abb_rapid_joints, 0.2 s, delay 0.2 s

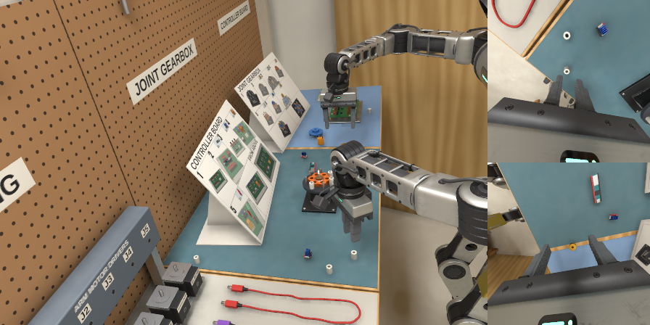R joints 90 44 -89 96 -90 91 145, 471 -200 133, 0 0 -100, 100 -5 0, 73. L joints 84 60 -90 107 85 -85 -102, 425 271 82, 1 -1 -100, 50 -86 1, 24. Torso joints 441. Base. Camera 388 990 728, 30 -81 -50, -95 -25 -18
T_ROB_R: MoveAbsJ [90.4,44.0,-88.9,96.1,-89.7,91.4,145.0], vmax, fine, tool0;
T_ROB_R: g_MoveTo 73.0;
T_ROB_L: MoveAbsJ [83.7,60.0,-90.2,107.3,85.3,-85.2,-102.3], vmax, fine, tool0;
T_ROB_L: g_MoveTo 24.5;
Set_torso [440.6];
Set_base [0.0,0.0,0.0];

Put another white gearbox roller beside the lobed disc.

T_ROB_L: MoveAbsJ [80.3,60.1,-91.5,106.5,82.5,-81.7,-102.9], vmax, fine, tool0;
Set_base [0.0,-0.1,0.0];
